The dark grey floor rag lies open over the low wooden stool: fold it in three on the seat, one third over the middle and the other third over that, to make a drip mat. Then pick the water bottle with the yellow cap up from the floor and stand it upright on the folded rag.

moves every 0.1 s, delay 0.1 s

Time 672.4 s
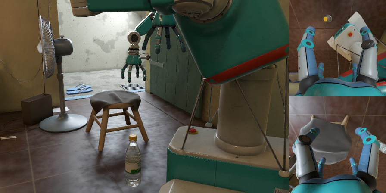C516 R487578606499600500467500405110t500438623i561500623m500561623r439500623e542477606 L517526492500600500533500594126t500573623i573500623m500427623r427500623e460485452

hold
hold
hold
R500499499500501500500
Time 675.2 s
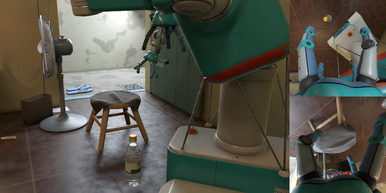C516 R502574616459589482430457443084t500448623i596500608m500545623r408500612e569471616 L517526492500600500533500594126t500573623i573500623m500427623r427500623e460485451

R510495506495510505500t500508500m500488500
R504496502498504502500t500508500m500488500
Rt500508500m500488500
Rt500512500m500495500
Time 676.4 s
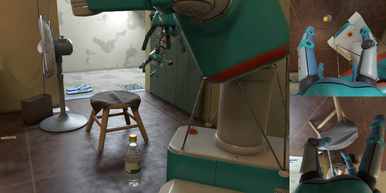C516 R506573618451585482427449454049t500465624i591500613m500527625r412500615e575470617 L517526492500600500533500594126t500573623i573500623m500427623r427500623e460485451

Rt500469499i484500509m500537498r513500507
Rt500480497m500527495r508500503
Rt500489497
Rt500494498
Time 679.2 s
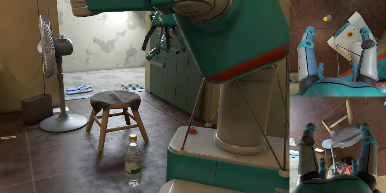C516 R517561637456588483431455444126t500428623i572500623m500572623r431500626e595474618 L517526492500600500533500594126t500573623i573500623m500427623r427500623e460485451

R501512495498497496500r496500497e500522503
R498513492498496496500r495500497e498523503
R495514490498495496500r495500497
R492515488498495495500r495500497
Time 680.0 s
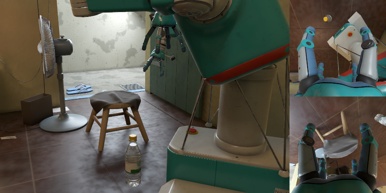C516 R512575628472592473434462435126t500428623i572500623m500572623r431500626e590494620 L517526492500600500533500594126t500573623i573500623m500427623r427500623e460486452

R480507483502492495500r496500497e476514500
R479506484503492495500r495500497e474512500
R478503485504492495500r495500497e473511499
R478501486504492495500r495500497e473509498
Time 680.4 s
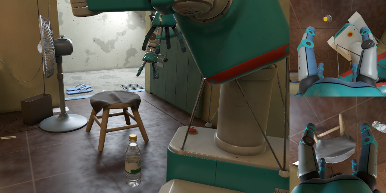C516 R504578622482595473439468428126t500428623i572500623m500572623r431500626e580500620 L517526492500600500533500594126t500573623i573500623m500427623r427500623e460485451

R477498487505492496500r496500497e473507497
R477497487506492496500r496500497e472504497
R478494489507493497500r496500497e474502497
R480493491507494497500r496500497e476501496
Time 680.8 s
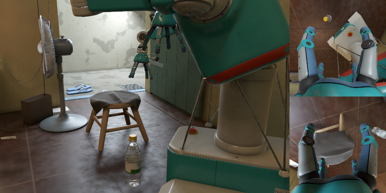C516 R493578615493598480448479417126t500428623i572500623m500572623r431500626e568503619 L517526492500600500533500594126t500573623i573500623m500427623r427500623e460485451

R481492492506494497500r496500497e477500495
R482491493506495498500r495500497e478498496
R484491493507495498500r495500497e481497496
R485490495506496499500r495500497e483497496
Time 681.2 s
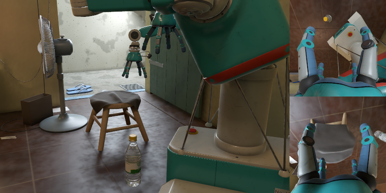C516 R485576612498599490454490412126t500428623i572500623m500572623r431500626e558503617 L517526492500600500533500594126t500573623i573500623m500427623r427500623e460485451

R487491496505497499500r496500497e485497496
R490493497505497499500r496500497e488497497
R492493498504498499500r496500497
R494494498503498500500r496500497
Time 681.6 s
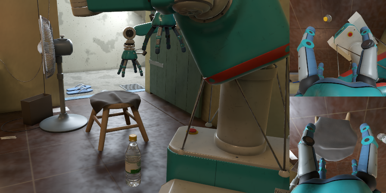C516 R480572611500600498459498409126t500428623i572500623m500572623r431500626e551502616 L517526492500600500533500594126t500573623i573500623m500427623r427500623e460485451

R496496499502499500500r496500497
Rr495500497
R500498500r495500497
Rr495500497
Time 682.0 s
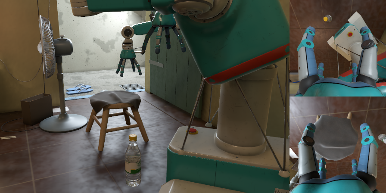C516 R478571611500600500460500408126t500428623i572500623m500572623r431500626e549501615 L517526492500600500533500594126t500573623i573500623m500427623r427500623e460485451

Rr496500497
Rr496500497
R495508500t500508500i492500500m500491500r504500497
R486526501t500508501i494500502m500494502r502500499
R480539502t500514504i478500505m500478505r520500503
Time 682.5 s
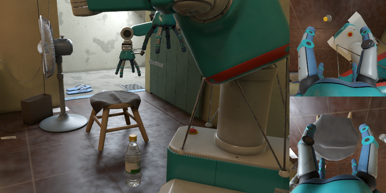C516 R476575611500600500460500408123t500432624i568500624m500568624r434500627e548502615 L517526492500600500533500594126t500573623i573500623m500427623r427500623e460485451

R479542503t500502499i497500499m500497499r500500497
R481537502i501500498m500501498r497500497
R487532501i506500497m500506497r492500496
R493526501t500501499i501500498m500502498r498500498
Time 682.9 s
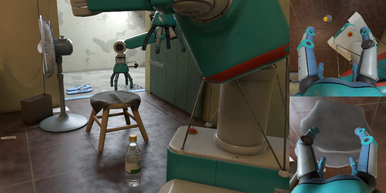C516 R468592612500600499460500408112t500437624i562500624m500562624r438500625e537513606 L517526492500600500533500594126t500573623i573500623m500427623r427500623e460485451

R497520500t500507501i490500501m500490501r510500501
R500514500t500521501i470500500m500470500r530500501
R501510500t500503500i497500500m500497500r502500500
R501508500t500494499i509500499m500509499r492500498
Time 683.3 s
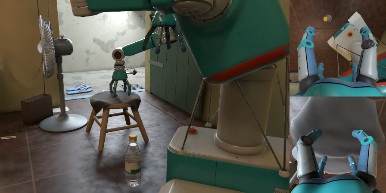C516 R466600612500600500460500408096t500444624i553500625m500553625r446500625e532519600 L517526492500600500533500594126t500573623i573500623m500427623r427500623e460485451

R500506500r485500498
R500504500
Rm500506499r496500499
Ri501500499m500504499
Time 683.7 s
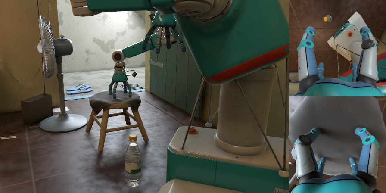C516 R466603612499600500460499408108t500439623i561500624m500560624r440500624e531520598 L517526492500600500533500594126t500573623i573500623m500427623r427500623e460485451

Rm500504499
hold
R501502498501502499500
R498502497500507499500i501500500
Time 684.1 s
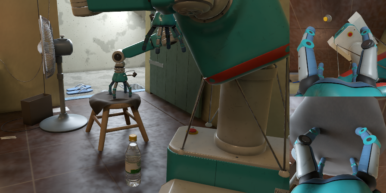C516 R466603612499600500459500409111t500438623i561500623m500562623r439500623e531520598 L517526492500600500533500594126t500573623i573500623m500427623r427500623e460485451

R495502496500514500500r498500500
R493502495500521500500
R491502494500526499500
R489502494501527500500i499500500m500501500
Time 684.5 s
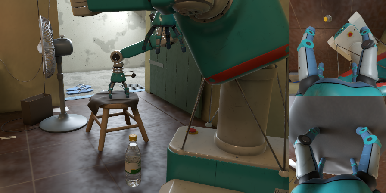C516 R463603611499600500439499421112t500438623i563500623m500563623r438500623e529521596 L517526492500600500533500594126t500573623i573500623m500427623r427500623e460485451

R490502494501528501500
R490502494501528502500i498500501
R489502494501526502500t500501500i497500501e490499490
R491502495501521502500m500499500r501500500e493499493
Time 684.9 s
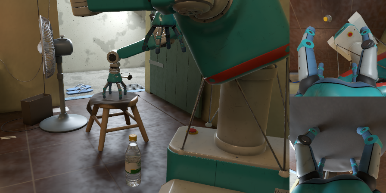C516 R458603609498600501413498451113t500437623i565500622m500564623r437500623e525521591 L517526492500600500533500594126t500573623i573500623m500427623r427500623e460485451

R494501496502514502500i495500501e498500497
R497497497502507502500i494500502e503500502
R499491499t500501500i494500502m500499500
R500483500i495500502
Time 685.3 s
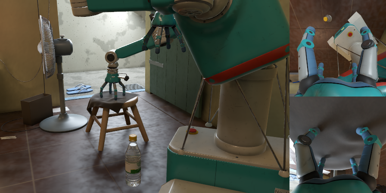C516 R456603607497600502406498466111t500438623i563500622m500563623r438500623e523520590 L517526492500600500533500594126t500573623i573500623m500427623r427500623e460485452

R500477500i499500500
R500476500t500499500i502500499
R500480500
R500489500
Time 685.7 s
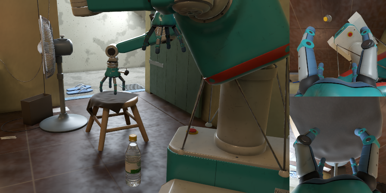C516 R456594608496600503406497466110t500439623i560500623m500562623r438500623e526517596 L517526492500600500533500594126t500573623i573500623m500427623r427500623e460485451

Ri501500500
hold
hold
Ri501500500r499500500
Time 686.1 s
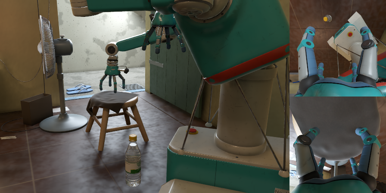C516 R456593608496600503406497467111t500438623i562500623m500562623r438500623e527516597 L517526492500600500533500594126t500573623i573500623m500427623r427500623e460485451

Rt500498501i507500499m500502501r493500499
Rt500494501i520500495m500506501r484500496
Rt500491500i525500492m500509500r474500490
Rt500492500i523500490m500508500r474500488
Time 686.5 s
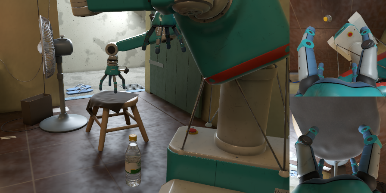C516 R456593608496600503406497466119t500434624i574500621m500566623r428500621e527516597 L517526492500600500533500594126t500573623i573500623m500427623r427500623e460485451

Rt500495499i515500491
Ri510500492
Rr495500496
hold
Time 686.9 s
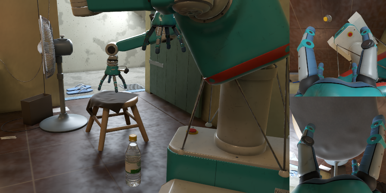C516 R456593608496600503406497466126t500427623i593500611m500573623r406500611e527516597 L517526492500600500533500594126t500573623i573500623m500427623r427500623e460485451

R505499502499501502500t500506500i502500498m500494500
R520500507497502508500t500512500m500488500
R534500512496502514500t500512500m500489500
R543501514495503517500t500510500m500490499e569494539
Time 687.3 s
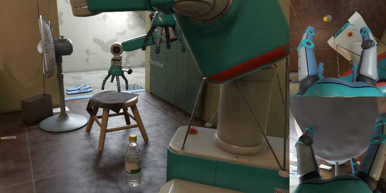C516 R462593610488599500406489469115t500436623i596500608m500564624r404500609e533516602 L517526492500600500533500594126t500573623i573500623m500427623r427500623e460485451

R546501514494503519500t500507500m500490500
R548501515494503519500t500505500m500489500
R549501515494503519500t500505500m500488500
R548501514494502520500t500505500m500489500
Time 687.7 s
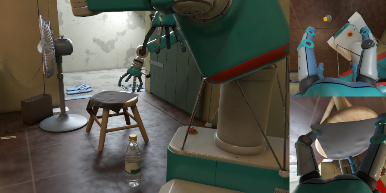C516 R479594615465593494410465474097t500444623i596500608m500554623r404500609e564513616 L517526492500600500533500594126t500573623i573500623m500427623r427500623e460485451

R547502513493502520500t500507500m500489500
R544502513493503518500t500508500m500488500
R541502512495503517500t500508500m500488500
R533501510497502513500t500508500m500488500e545520485
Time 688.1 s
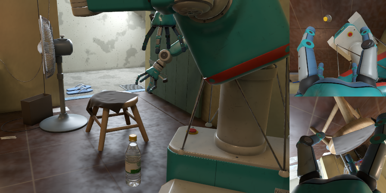C516 R500595621437577487425436484073t500453623i596500608m500539623r404500609e588508618 L517526492500600500533500594126t500573623i573500623m500427623r427500623e460485451

R519501507498501507500t500509500m500487500e524513490
Rt500512500m500494500e507505496
Rt500512500m500494500
Rt500512500
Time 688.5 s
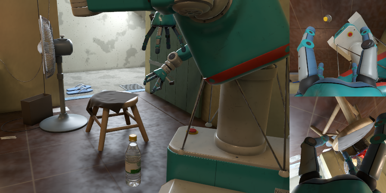C516 R507595624430570487431429487050t500465623i596500608m500528624r404500609e600513614 L517526492500600500533500594126t500573623i573500623m500427623r427500623e460485451

Rt500506498i500500501m500488496r501500501
Rt500503500m500499500r500500499
R500499499t500502500m500501500r500500499
Rr499500499
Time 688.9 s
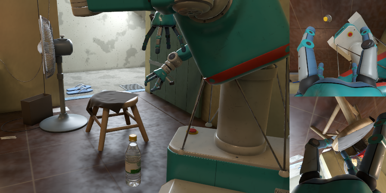C516 R507595624430571487431429487035t500473623i597500608m500521622r405500609e600513614 L517526492500600500533500594126t500573623i573500623m500427623r427500623e460485451

hold
Rt500501500r500500501
Rr500500501
R499500500
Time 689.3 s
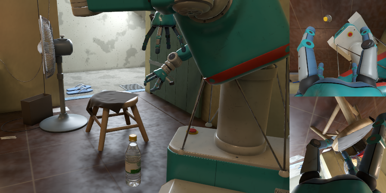C516 R507595623430571487431429487036t500475623i596500609m500525623r403500608e600513614 L517526492500600500533500594126t500573623i573500623m500427623r427500623e460485451

R491506500499497505500
R482513500497494511500
R480516499497493512500
R481513497498494510500r498500498
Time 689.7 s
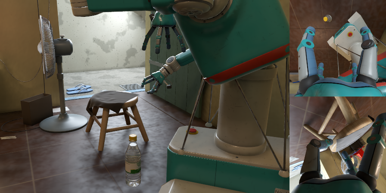C516 R501599623425563481439422485036t500475623i596500609m500525623r405500610e599524609 L517526492500600500533500594126t500573623i573500623m500427623r427500623e460485451

R484510497
R487509497499499502500
R488507497
R489507496
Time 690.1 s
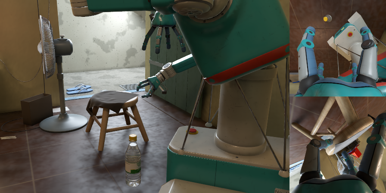C516 R495604622421557476445418484036t500475623i596500609m500525623r405500610e591536603 L517526492500600500533500594126t500573623i573500623m500427623r427500623e460485451

hold
R498500499
hold
hold
Rt500503500m500497500r499500499
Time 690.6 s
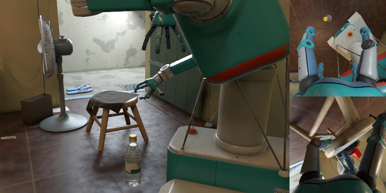C516 R492606621421557476445418484036t500475623i596500609m500525623r405500610e588538602 L517526492500600500533500594126t500573623i573500623m500427623r427500623e460485451

R500497500t500505500m500495500
R500496500
R500496500t500505500m500495500
R499496499t500505500m500495500r498500498
R499496499t500505500m500495500
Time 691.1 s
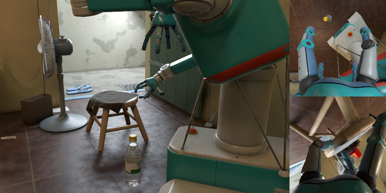C516 R492605621421557476445418484027t500480623i596500609m500520623r406500610e588537602 L517526492500600500533500594126t500573623i573500623m500427623r427500623e460485451

Rt500505500m500495500
R500497500t500505500m500495500
Rt500505500m500495500
R500497500t500505500m500495500
